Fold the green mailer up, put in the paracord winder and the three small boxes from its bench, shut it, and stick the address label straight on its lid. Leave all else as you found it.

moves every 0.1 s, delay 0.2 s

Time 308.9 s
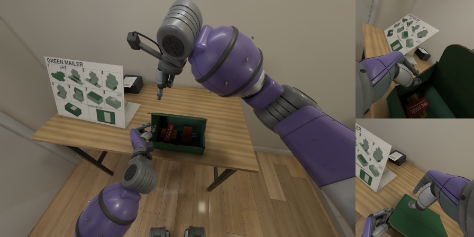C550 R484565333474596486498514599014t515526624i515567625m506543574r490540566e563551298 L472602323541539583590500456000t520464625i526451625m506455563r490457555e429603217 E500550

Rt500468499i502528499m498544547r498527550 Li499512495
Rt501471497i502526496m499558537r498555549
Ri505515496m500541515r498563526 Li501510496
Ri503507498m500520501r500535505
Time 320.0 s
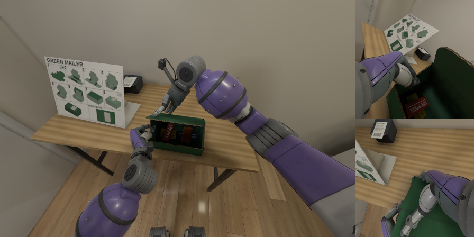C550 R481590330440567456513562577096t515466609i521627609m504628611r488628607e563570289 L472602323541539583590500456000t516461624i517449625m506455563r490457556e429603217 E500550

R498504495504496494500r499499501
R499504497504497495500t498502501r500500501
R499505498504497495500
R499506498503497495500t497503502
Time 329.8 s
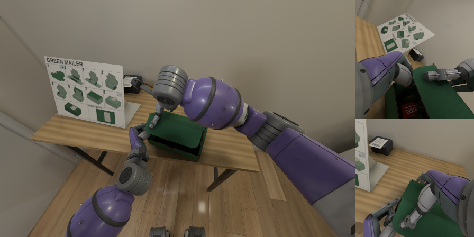C550 R482589327464593490528521594096t520478616i521615618m504617618r488614618e562565292 L472598324549526583586500449000t515461624i517449625m506455562r490457556e424601215 E500550

Ri500495503m500492503r500488503
Ri500495503m500491503r500495501
Ri500494503m500491503
Ri500492503m500491503r500498500
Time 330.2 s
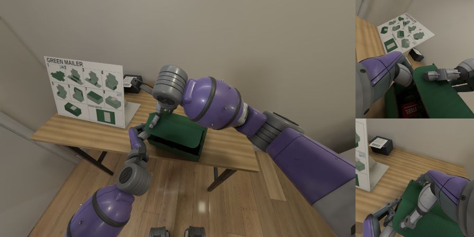C550 R482589327464593490528521594096t520478616i521609621m504609622r488600621e562565292 L472598324549526583586500449000t515461624i517449625m506455562r490457556e424601215 E500550

Ri500492502r500497500
hold
Rr499498501
R500502499m501497500
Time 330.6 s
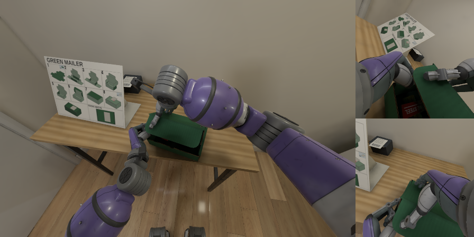C550 R482589327464593490528521594096t519478617i521600625m504600625r488598621e562565292 L472599324549526583586500449000t515461624i517449625m506455562r490457556e424601215 E500550

Rm501496500r499500501
Rr500501500
Rt488500501m500497500
Rt480505502m499498500r501501499
Rt482506501m498499500
Rm498501500
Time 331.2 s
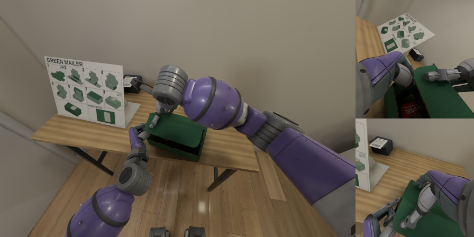C550 R482589327464593490528521594096t517477617i521599625m505598625r487599622e562565292 L472598324549526583586500449000t515461624i517449625m506455562r490457556e424601215 E500550

Rm499502500
Rm501502500
Rm501501500r500499500
hold
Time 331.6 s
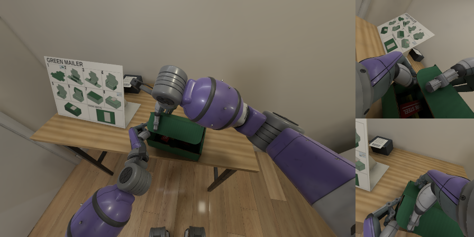C550 R482589326464593490528521594096t502479617i521599625m503598625r488600621e562565292 L472598324549526583586500450000t516461624i517449626m506455562r490457556e424601215 E500550

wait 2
R501499500505500498500
R501497500509500497500
R500496500512500497500
R500496500511500497500
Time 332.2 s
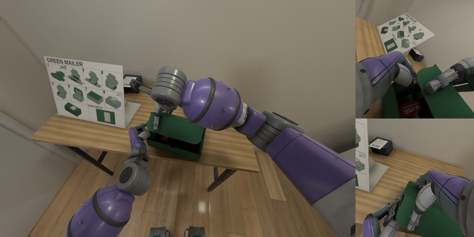C550 R482589326466594493528517594096t502479617i521599625m504599625r488599621e562565292 L472598324549526584586500450000t516461624i517449626m506455562r490457556e425601215 E500550

R501497501507500498500
Rt497504501
Rt491505500
hold
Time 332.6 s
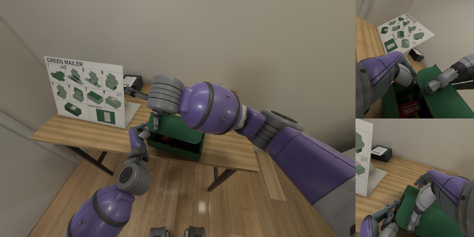C550 R482587327469595504529505596096t502478617i521599625m504599625r488599621e561565293 L472598324549526584586500450000t516461624i517449626m506455562r490457556e425601215 E500550

R500501500t495510503
Rt504524508
Rt508531509
R501501501t508533507
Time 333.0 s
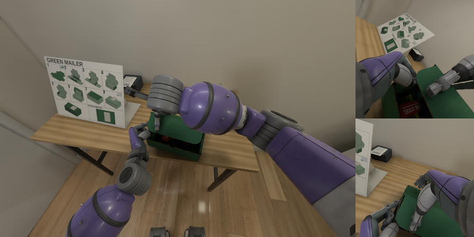C550 R482587327469595504529505596096t497481617i521599625m504599625r488599621e561565293 L472598324549526584586500450000t516460624i517448626m506455562r490457556e425601215 E500550

Rt507531502
R501501502501500500500t506524499 Lt507469484
Rt505512498
Rt504494499
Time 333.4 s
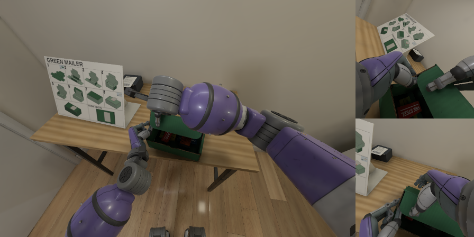C550 R482587326469595504528505596073t505510625i521599625m504599625r488599621e561565293 L472598325548525584586500450000t517460624i516448626m506455562r490457556e424601216 E500550

Rt502478498
Rt502479499
Rt501483498
R500500500t501490497
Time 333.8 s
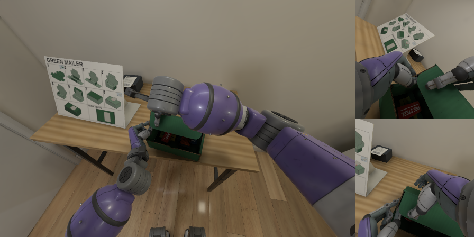C550 R483587327469595505528505596085t509498623i521599625m504599625r488599621e562565293 L472598324549525584586500450000t517460624i517448626m506455562r490457556e424601215 E500550

Rt501499500
Rt502512504
Rt504529506
Rt506535505
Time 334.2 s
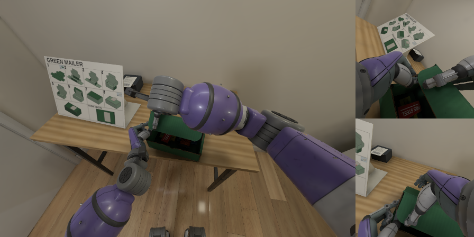C550 R483587327469595505529505596096t510486621i521599625m504599625r488599621e562565293 L472598324549526584586500450000t517460624i516448626m506455562r490457556e424601215 E500550

Rt506533502
Rt504520500
Rt500502499
Rt497483497 Lt506470484
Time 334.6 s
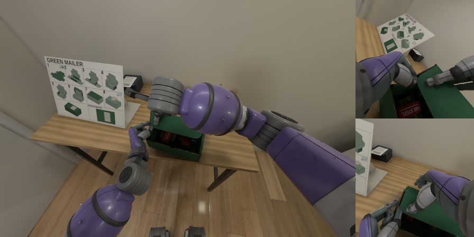C550 R483587327469595504528505596070t515513627i521599625m504599625r488599621e562565293 L472598324549525584586500450000t517460624i516448626m506455562r490457556e424601215 E500550

Rt496473494
Rt496475494
Rt497483495
Rt499498499
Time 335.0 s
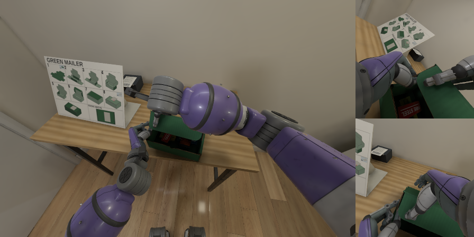C550 R483587327469595505529505596091t513492623i521599625m504599625r488599621e562565293 L472598324549526584586500450000t517460624i516448626m506455562r490457556e424601215 E500550

Rt500509502
Rt500509503
R500500501500500499500t500507502 L500501499
R499500502499500498500 L500503498
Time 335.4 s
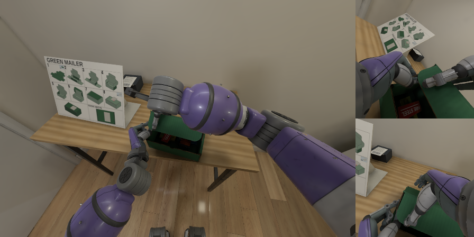C550 R483587327469595505529505596096t511487621i521599625m504599625r488599621e562565293 L472598324549526584586500450000t517460624i516448626m506455562r490457556e424601215 E500550

R499500502499500498500 L499504498
R500500502499500498500 L499504498t505470484
hold
hold
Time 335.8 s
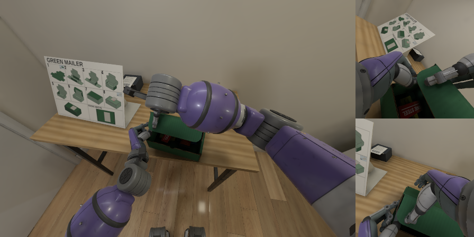C550 R482587327471596503529505596094t512489622i521599625m504599625r488599621e561564293 L472599324549525584586500450000t517460624i517448626m506455562r490457556e424601215 E500550

R500500501 L500502499
hold
Ri500496500m500496500r500496500
Ri500484501m500483500r499482501
Ri500481501r499482501
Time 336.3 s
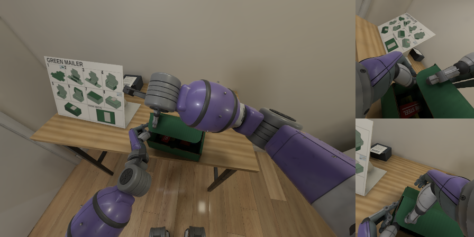C550 R483587328472596503529506596094t512490622i521599625m504599625r488599621e560564294 L472600324549525584586500450000t517460624i516448626m506455562r490457556e425601214 E500550

Ri500482500m500486500r500483500
Ri500487500m500487500r500488499
hold
Rr500496500
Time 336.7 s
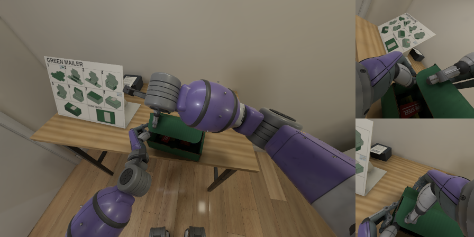C550 R483587328472596503529505596074t512490622i521577626m504580625r487578622e560564294 L472600324549525584586500450000t517460624i516448626m506455562r490457556e425601214 E500550

Rm500498500
Lt504470485i506529485
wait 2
L500502500t503481492i504518492
Lt501497499i501503499
L500502500t500501500i500499500
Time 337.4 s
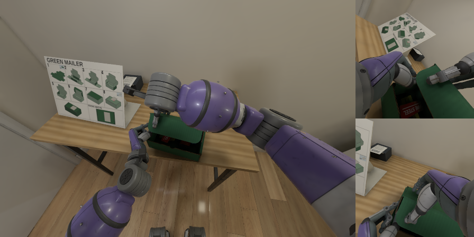C550 R483587328472596503529505596067t512490622i521572626m504572625r487572622e560564294 L472600324549525584586500450000t516460624i516448626m506455562r490457556e425601214 E500550

Lt500501500i500499500
Lt500501500i500498500
Lt500502500i500498500
Lt500507499i499491499m500501503r500501503
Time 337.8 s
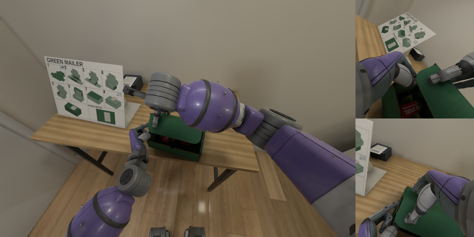C550 R483587328472596503529505596067t512490622i521572626m504572625r487572622e560564294 L472600324549526583586500449000t516463624i516446626m506455562r490457556e424601214 E500550

Lt499512500i498487499m500501504r500501505
Lt499508500i499490499m500501508r500501505
Li499495500m500500505r500501505
Lm500500503r500501504
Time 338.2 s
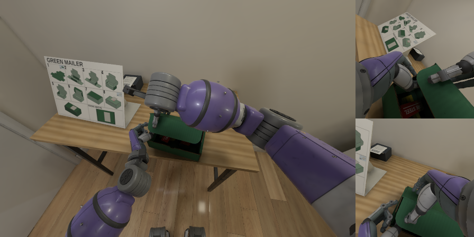C550 R483587328472596503529505596067t512490622i521572626m504572625r487572622e560564294 L472600324549526583586500449010t516471624i515436625m506456566r490458560e424601214 E500550

Lm500500502r500501504
Lm500500502r500501502
Li500501500m500500502
Lm500500502
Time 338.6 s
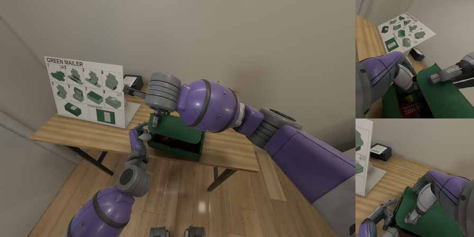C550 R483587328472596503529506596067t512490622i521572626m504572625r487572622e560564294 L472600324549526583586500449013t515473624i515432625m507457571r490459565e424601214 E500550

Lm500500502
Lm500500502
L499500498
L496499493
L494498488
L493497486e490494489
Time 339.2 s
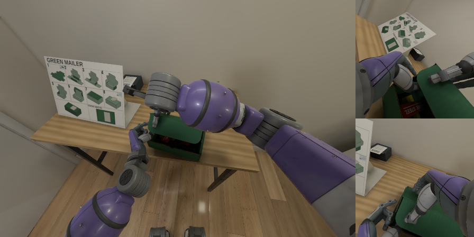C550 R483587328472596503529506596067t512490622i521572626m504572625r487572622e560564294 L472600323549526583586500449013t515473624i515433625m507457574r490460566e424601214 E500550

L494498486
L494499487
L492499490
L488498497499502501500
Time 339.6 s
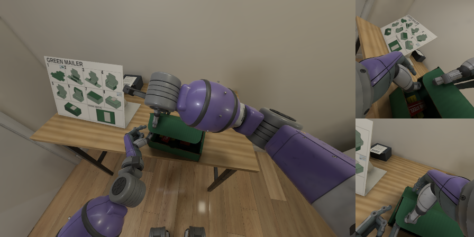C550 R483587328472596503529506596067t512490622i521572626m504572625r487572622e560564294 L469599317549526583586500449013t515473624i515433625m507457574r490460566e421599209 E500550

L484498504499504502500
L483498508499505502500e473486509
L483498508499505502500
L484498508499504502500
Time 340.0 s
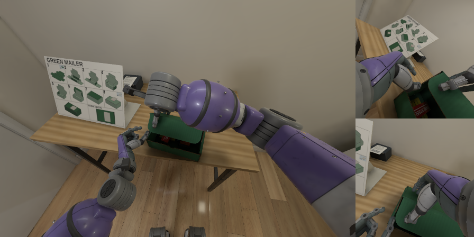C550 R483587328472596503529506596067t512490622i521572626m504572625r487572622e560564294 L464599317551527581584501446013t515473624i515433625m507457574r490460566e415595207 E500550

L486499507499503502500
L493499504499502501500
hold
hold
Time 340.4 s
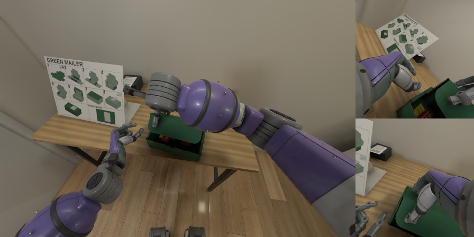C550 R483587328472596503529506596067t512490622i521572626m504572625r487572622e560564294 L458598319555530578581502441013t515473624i515433625m507457574r490460566e405590210 E500550

hold
L498498505497504503500t499505500i500495500
L495496510493508506500t499511500i500489500
L494495513491510508500t500516500i500485500
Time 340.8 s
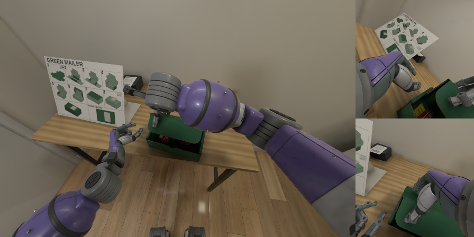C550 R483587328472596503529506596067t512490622i521572626m504572625r487572622e560564294 L458598319556530577581502441013t515473624i515433625m507457574r490460566e404589211 E500550

L495496512490509508500t500517500i500483500
L495495512490509508500t500518500i500483500
L495494513491510508500t500518500i500483500
L494494513491510508500t500517499i500484498
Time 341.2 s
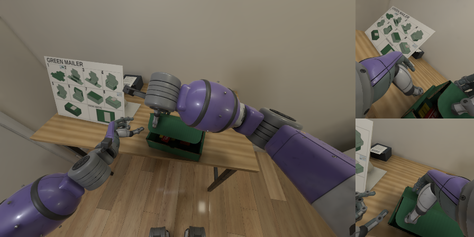C550 R483587328472596503529506596066t512490622i521572626m504572625r487572622e560564294 L456597324561546565572502431041t515491624i515414626m507457574r490460566e394581221 E500550

L495495512490510508500t500512498i500489498
L495495512490509508500
L496496512491510507500
L499497510493512507500
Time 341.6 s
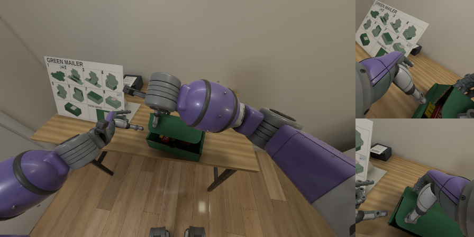C550 R483587328472596503529506596066t512490622i521572626m504572625r487572622e560564294 L454595329563561549561500421070t515511623i515395624m507457574r490460566e386569232 E500550

L503497509495513506500
L506497508496514506500
L506498507496514506500
L506498507496514505500
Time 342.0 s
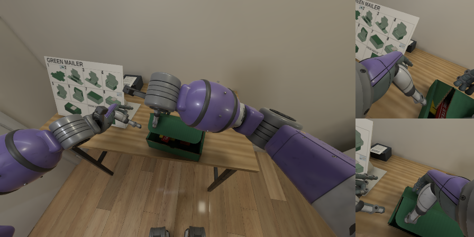C550 R483587328472596503529506596066t512490622i521572626m504572625r487572622e560564294 L454594332564570532547497412072t515512623i515394623m507457574r490460566e383562240 E500550

L506499507496514505500
L506499507497514506500e502492517
L507498507497514506500
L507498508496514506500
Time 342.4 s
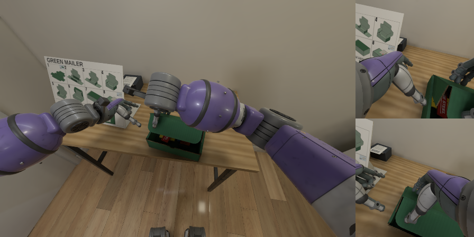C550 R483587328472596503529506596066t512490622i521572626m504572625r487572622e560564294 L457594334562577515529495404072t515512623i515394623m507457574r490460566e383559246 E500550

L507498507496514505500
L507498507497514505500
L507499507497514505500
L507501507497514504500
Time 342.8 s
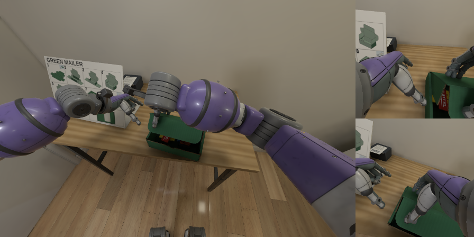C550 R483587328472596503529506596066t512490622i521572626m504572625r487572622e560564294 L460593337558582499509492401072t515512623i515394623m507457574r490460566e385557254 E500550

L507502507497515503500
L507503507497515502500
L507503506498515502500
L507503506498515502500
